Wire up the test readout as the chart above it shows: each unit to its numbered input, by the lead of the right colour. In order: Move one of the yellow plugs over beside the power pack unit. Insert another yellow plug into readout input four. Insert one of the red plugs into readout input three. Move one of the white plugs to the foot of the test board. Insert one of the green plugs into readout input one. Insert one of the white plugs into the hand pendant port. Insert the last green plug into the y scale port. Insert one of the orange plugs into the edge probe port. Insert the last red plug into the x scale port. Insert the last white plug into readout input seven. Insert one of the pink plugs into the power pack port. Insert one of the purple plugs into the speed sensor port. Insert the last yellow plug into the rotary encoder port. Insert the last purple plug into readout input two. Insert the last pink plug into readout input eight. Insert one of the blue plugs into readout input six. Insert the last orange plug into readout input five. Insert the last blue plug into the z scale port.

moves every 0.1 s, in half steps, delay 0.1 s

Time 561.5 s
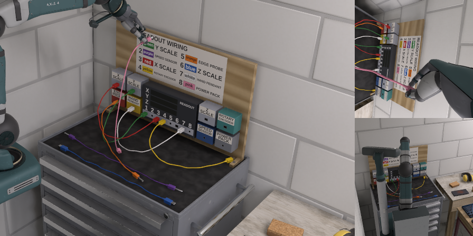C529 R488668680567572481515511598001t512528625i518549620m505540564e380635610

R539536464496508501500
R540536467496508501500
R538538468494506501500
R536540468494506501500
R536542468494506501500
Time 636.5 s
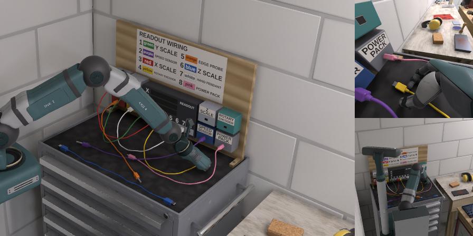C529 R545782670517574566575533443020t516506624i521543618m505540564e450676632

R502500498
R504502497
R505502495
R505502495
R502500496500500500500
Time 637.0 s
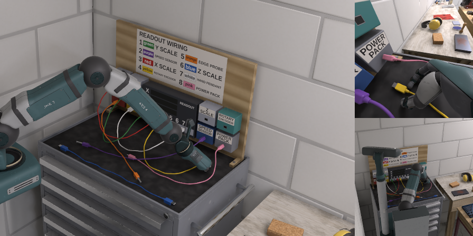C529 R546783670517574565575533443020t515507624i521543618m505540564e451677632

hold
hold
hold
R504502502
R505502505
R507500507
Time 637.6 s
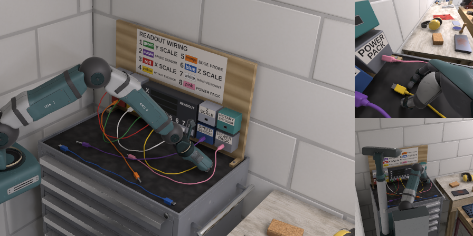C529 R546783670517574565575533443020t515507624i521543618m505540564e451677632

R507500507
R505500507
R505500507
R505498507
R501500506500500500500
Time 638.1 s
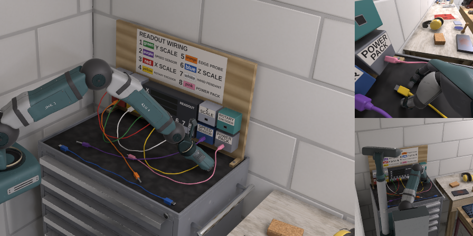C529 R548783672517573566575533443020t515507624i521543618m505540564e452679632

R500500504
hold
R500500500
hold
Rt500515500
Rt498513501
Rt498513501
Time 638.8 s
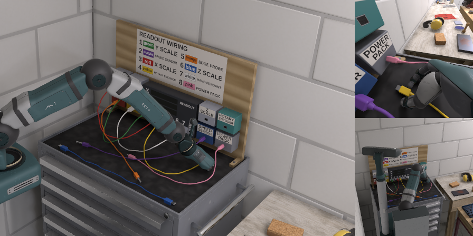C529 R548783672517573566575533443011t515516625i521544618m505540564e452679633

Rt499512500
Rt499514499i499498498
Rt499517498i499497497
Rt499519497i499495496
Ri500492495
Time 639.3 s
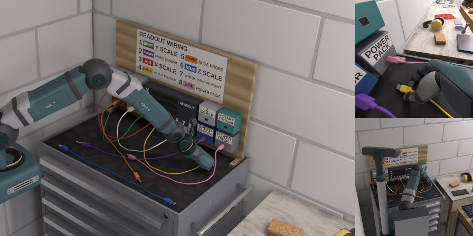C529 R548782672517573566575534443007t513521626i520546619m505540564e452679633

Ri500492496
Ri501493497
hold
Ri500493497
Rt501516497
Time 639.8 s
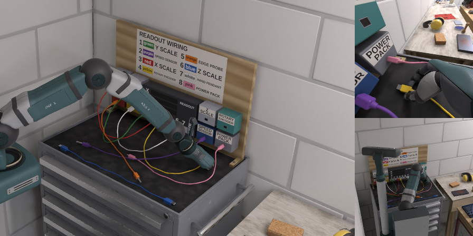C529 R548782673517573566575534443006t513523626i520547619m505540564e452678633

Ri500492496
R500498496t502516497i499491495
R499488494i498491494
R497476492
R493464491t506513498
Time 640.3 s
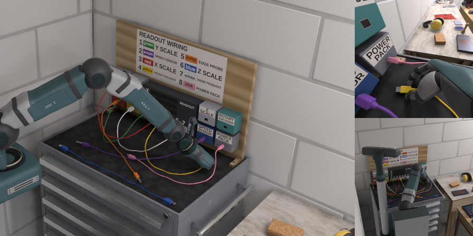C529 R548780672517573566575533443003t510525625i524546619m505540564e450676632

R493462491t509513498
R493464491500502500500t510512498
R493464489t510512498i495492495
R491464489t509513498i495492495
R493464491
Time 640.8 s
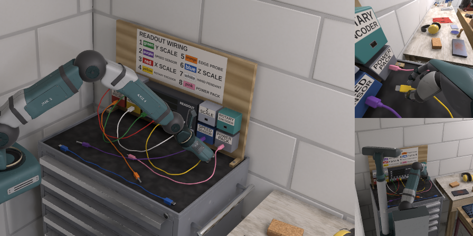C529 R546771669518573566575533442004t515524626i525547619m505540564e446669630

R497464492500502500500
R501464494
R504462497
R506464497500500502500
R509464495
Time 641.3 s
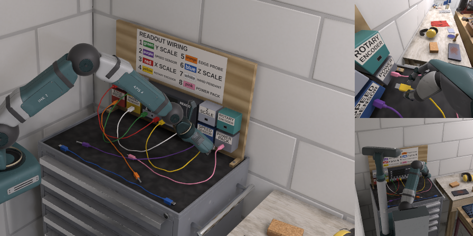C529 R546761667519573565574533442005t516524626i525547619m505540564e442664628

R513464496500502502500
R515464496
R517466494
R519468494
R523470497500502500500
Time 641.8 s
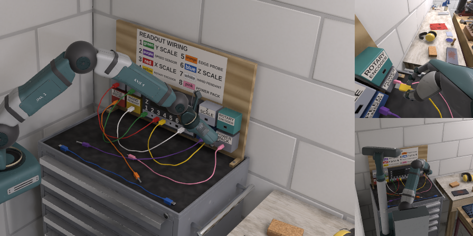C529 R550751666518574565573534440005t517523626i525547619m505540564e441663627

R526474501
R529482508500500500500
R529490514
R522494517500498500500
R514498514
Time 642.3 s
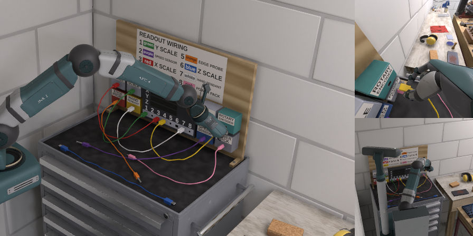C529 R557746668518574565573534440005t517523626i525547619m505540564e445667628

R507498507
R502500502
hold
hold
R500500502500500502500
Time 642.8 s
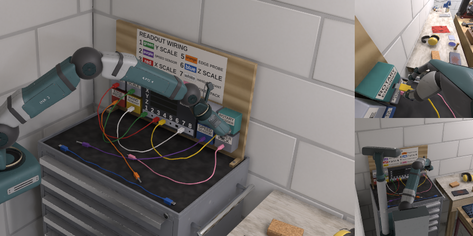C529 R558746669518574565573534441005t517523626i525547619m505540564e445668629

R502500502499500506500
R504502502499500508500
R504502502499500510500
R501502504499500512500
R501502504499500512500
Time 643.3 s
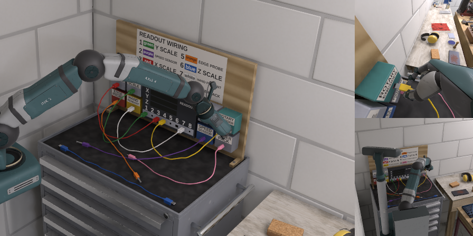C529 R558747670512576563569540440005t517523626i525547619m505540564e448671629

R502502502499500510500
R500502502499500506500
R500500500500500504500
hold
R500500500
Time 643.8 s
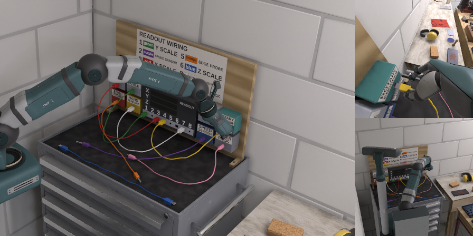C529 R558747670508578563567542439005t517523626i525547619m505540564e449674630

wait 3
R502500502
R503500504
R503500504
R501500504
R501498504
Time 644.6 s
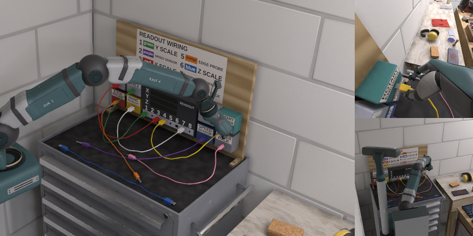C529 R559747671508577563567542439005t517523626i525547619m505540564e450675630

hold
R501498504
R503498504
R503498504
R503500504
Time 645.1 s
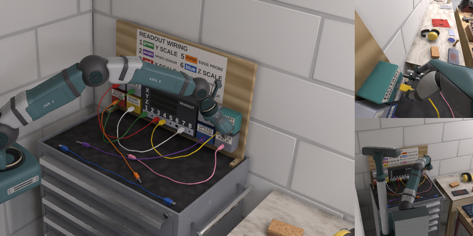C529 R559747672508577563567542439005t516524626i525546619m505540564e450675631

R503500506
hold
hold
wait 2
R503500504
R503500506
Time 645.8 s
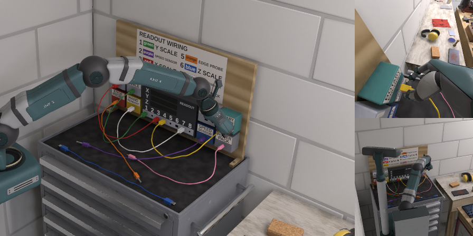C529 R560746672508577563567542439004t515524626i525546619m505540564e450676631

R503502506
R503502506
R503500506
R503500506500500500500
hold
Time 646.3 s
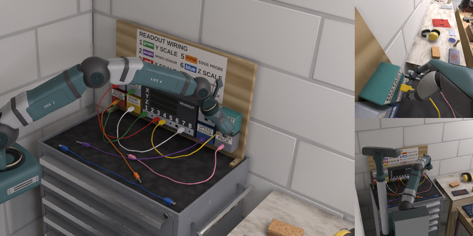C529 R560746673508577563567542440004t515524626i525546619m505540564e451676631

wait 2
R501502508
hold
R503502508
hold
R503502510
